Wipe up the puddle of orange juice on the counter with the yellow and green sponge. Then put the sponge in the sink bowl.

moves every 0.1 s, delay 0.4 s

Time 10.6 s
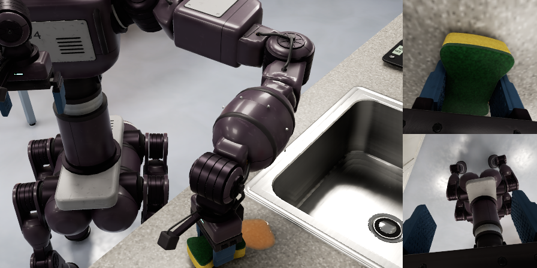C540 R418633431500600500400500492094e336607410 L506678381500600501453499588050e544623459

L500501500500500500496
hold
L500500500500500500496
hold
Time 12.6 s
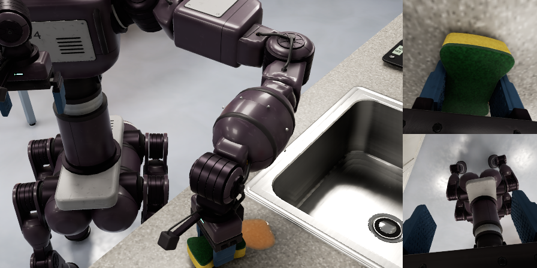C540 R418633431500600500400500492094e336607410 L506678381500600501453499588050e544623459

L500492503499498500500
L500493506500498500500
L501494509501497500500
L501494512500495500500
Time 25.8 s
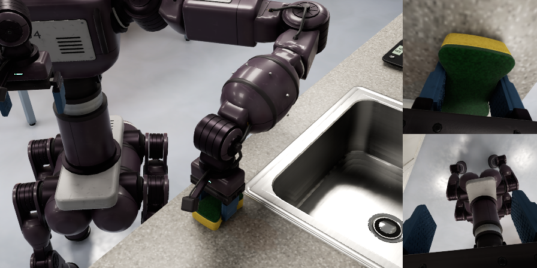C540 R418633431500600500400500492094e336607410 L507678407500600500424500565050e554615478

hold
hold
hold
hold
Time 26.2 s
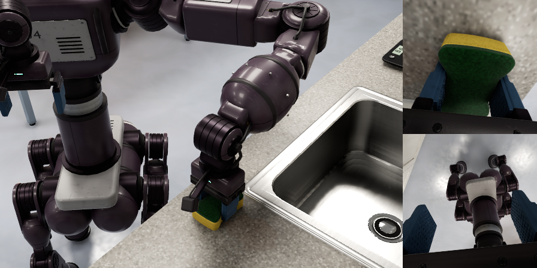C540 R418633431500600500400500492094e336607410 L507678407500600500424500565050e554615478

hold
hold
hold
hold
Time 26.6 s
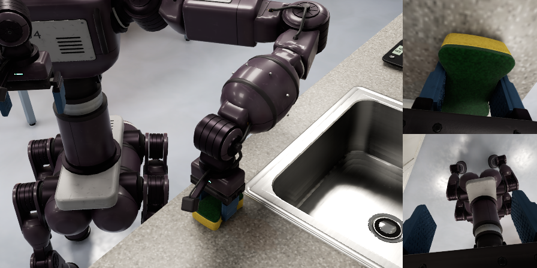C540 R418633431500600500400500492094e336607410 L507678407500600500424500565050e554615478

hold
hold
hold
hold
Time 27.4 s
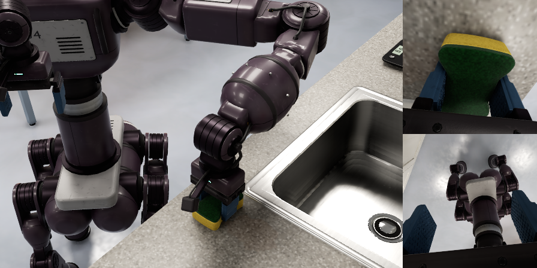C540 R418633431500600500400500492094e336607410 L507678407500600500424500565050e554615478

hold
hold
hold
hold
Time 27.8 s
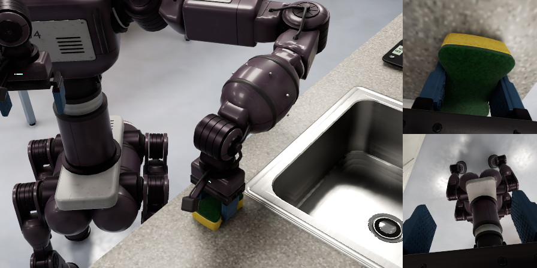C540 R418633431500600500400500492094e336607410 L507678407500600500424500565050e554615478

hold
hold
hold
hold
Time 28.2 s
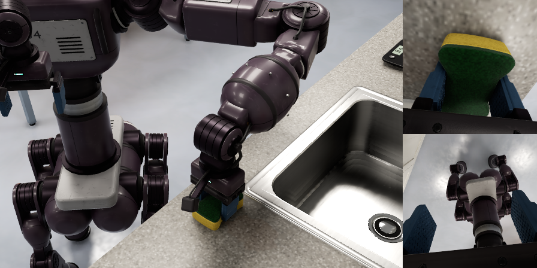C540 R418633431500600500400500492094e336607410 L507678407500600500424500565050e554615478

hold
hold
hold
hold
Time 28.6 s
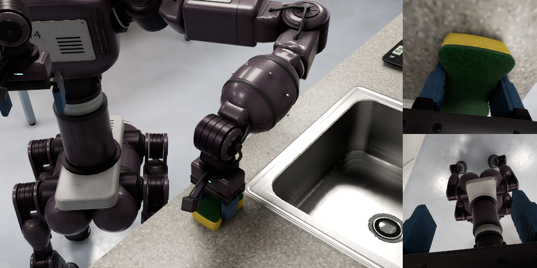C540 R418633431500600500400500492094e336607410 L507678407500600500424500565050e554615478

hold
hold
hold
hold
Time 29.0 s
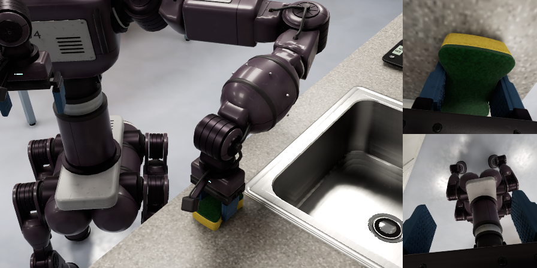C540 R418633431500600500400500492094e336607410 L507678407500600500424500565050e554615478

hold
hold
hold
hold
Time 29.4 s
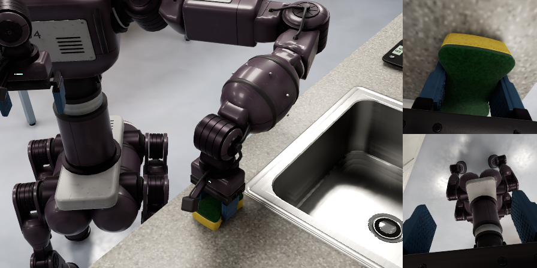C540 R418633431500600500400500492094e336607410 L507678407500600500424500565050e554615478

hold
hold
hold
hold
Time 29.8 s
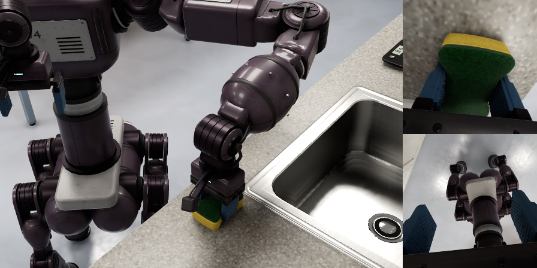C540 R418633431500600500400500492094e336607410 L507678407500600500424500565050e554615478

hold
hold
hold
hold
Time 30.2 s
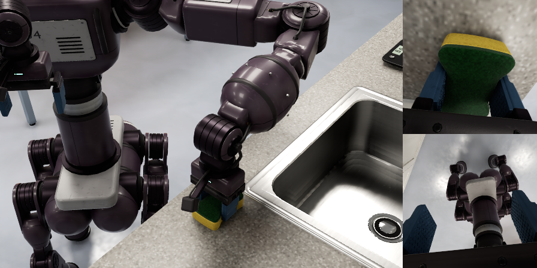C540 R418633431500600500400500492094e336607410 L507678407500600500424500565050e554615478

hold
hold
hold
hold
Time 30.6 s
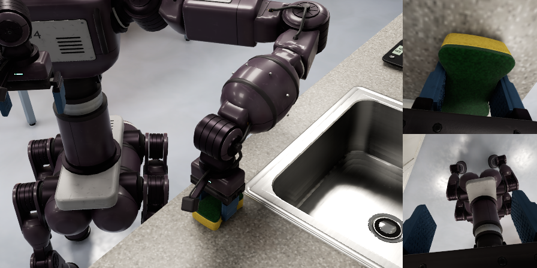C540 R418633431500600500400500492094e336607410 L507678407500600500424500565050e554615478

hold
hold
hold
hold
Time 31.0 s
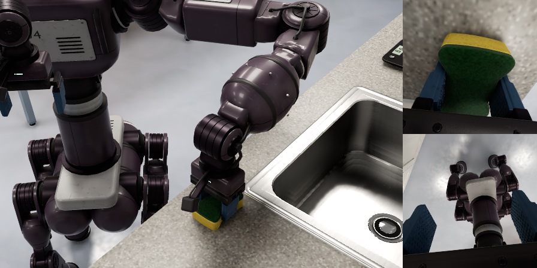C540 R418633431500600500400500492094e336607410 L507678407500600500424500565050e554615478

hold
hold
hold
hold
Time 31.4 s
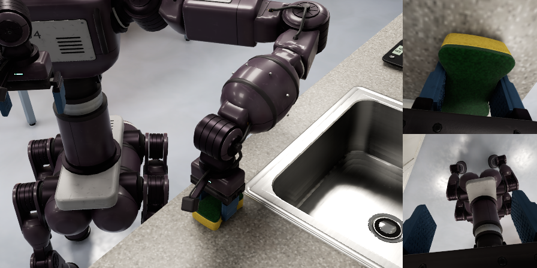C540 R418633431500600500400500492094e336607410 L507678407500600500424500565050e554615478

hold
hold
hold
hold
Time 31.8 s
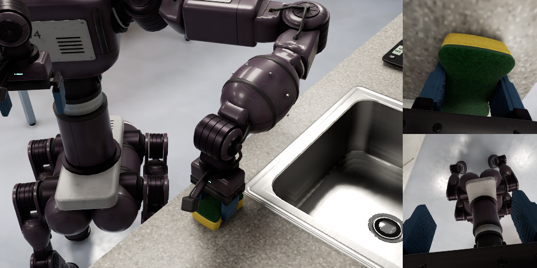C540 R418633431500600500400500492094e336607410 L507678407500600500424500565050e554615478

hold
hold
hold
hold
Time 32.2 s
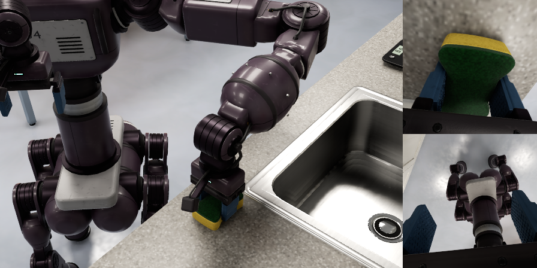C540 R418633431500600500400500492094e336607410 L507678407500600500424500565050e554615478

hold
hold
hold
hold
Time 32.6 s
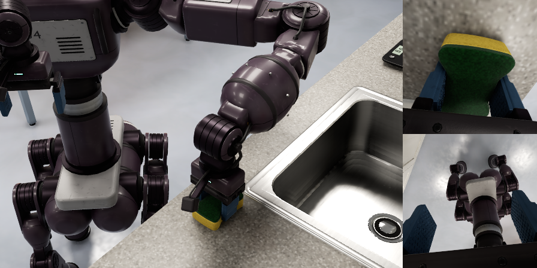C540 R418633431500600500400500492094e336607410 L507678407500600500424500565050e554615478

hold
hold
hold
hold
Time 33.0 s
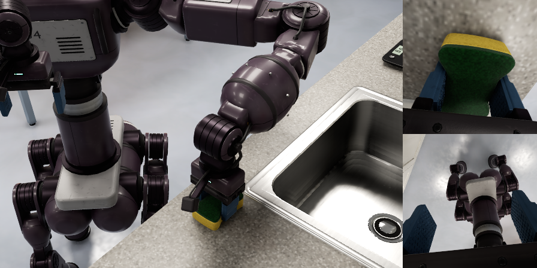C540 R418633431500600500400500492094e336607410 L507678407500600500424500565050e554615478

hold
hold
hold
hold
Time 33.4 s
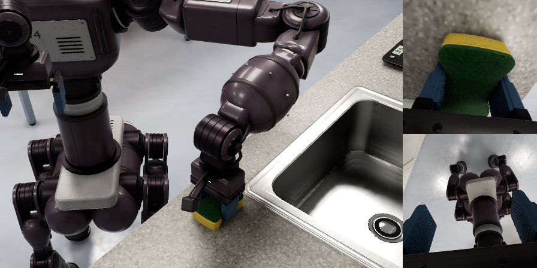C540 R418633431500600500400500492094e336607410 L507678407500600500424500565050e554615478

hold
hold
hold
hold
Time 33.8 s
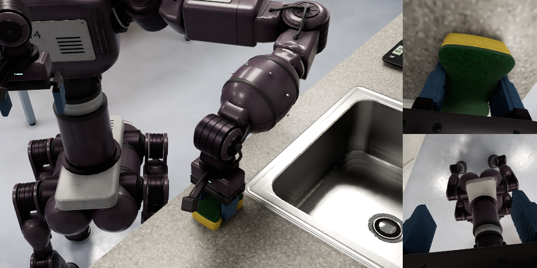C540 R418633431500600500400500492094e336607410 L507678407500600500424500565050e554615478

hold
hold
hold
hold
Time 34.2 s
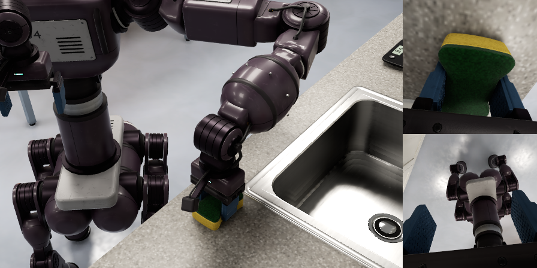C540 R418633431500600500400500492094e336607410 L507678407500600500424500565050e554615478

hold
hold
hold
hold
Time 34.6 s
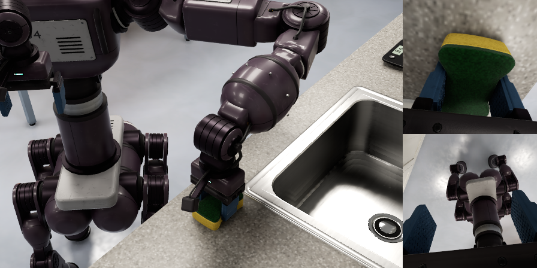C540 R418633431500600500400500492094e336607410 L507678407500600500424500565050e554615478

hold
hold
hold
hold
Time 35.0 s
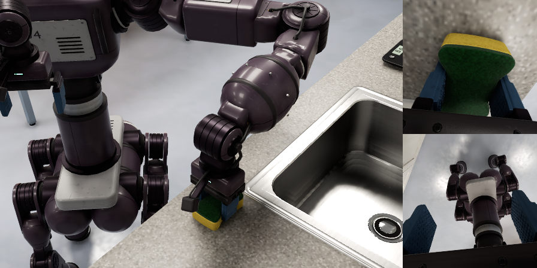C540 R418633431500600500400500492094e336607410 L507678407500600500424500565050e554615478

hold
hold
hold
hold
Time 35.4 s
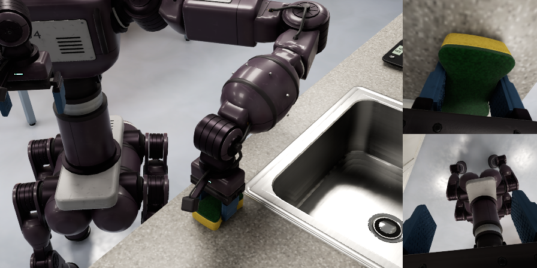C540 R418633431500600500400500492094e336607410 L507678407500600500424500565050e554615478

hold
hold
hold
hold
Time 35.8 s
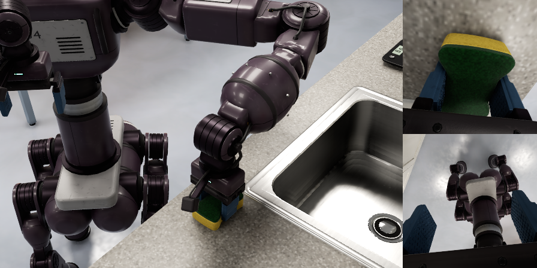C540 R418633431500600500400500492094e336607410 L507678407500600500424500565050e554615478

hold
hold
hold
hold
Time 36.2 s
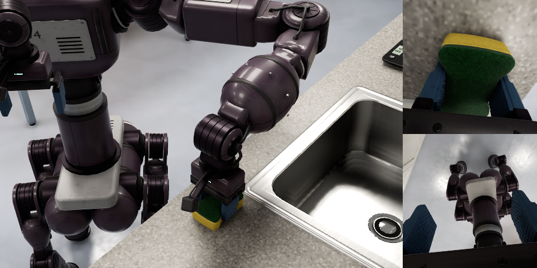C540 R418633431500600500400500492094e336607410 L507678407500600500424500565050e554615478

hold
hold
hold
hold
